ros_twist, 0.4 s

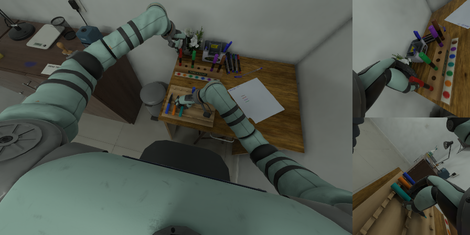R 384 60 27, 0 15 -99, 1 99 15, 18, tips 13 24 104, 18 55 105, 3 54 105. L 635 124 140, 1 -1 -100, -81 59 -2, 10, tips 12 -28 105, 20 -51 105, 5 -51 105. Base. Camera 126 15 577, 33 11 -94, 22 -97 -3

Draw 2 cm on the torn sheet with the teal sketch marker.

right_twist: {linear: {x: 0.000, y: 0.000, z: 0.000}, angular: {x: 0.00, y: 0.00, z: 0.00}}
right_gripper: {position: 0.011}
right_thumb: {thumb_x: 0.000, thumb_y: 0.006, thumb_z: 0.000}
right_index: {index_x: 0.000, index_y: -0.007, index_z: 0.000}
right_middle: {middle_x: 0.000, middle_y: -0.010, middle_z: 0.000}
left_twist: {linear: {x: 0.001, y: 0.001, z: -0.004}, angular: {x: 0.00, y: 0.00, z: 0.00}}
left_gripper: {position: 0.012}
left_thumb: {thumb_x: -0.001, thumb_y: 0.017, thumb_z: 0.004}
left_index: {index_x: 0.002, index_y: -0.011, index_z: 0.003}
left_middle: {middle_x: 0.000, middle_y: -0.010, middle_z: 0.003}
cmd_vel: {linear: {x: 0.000, y: 0.000}, angular: {z: 0.000}}
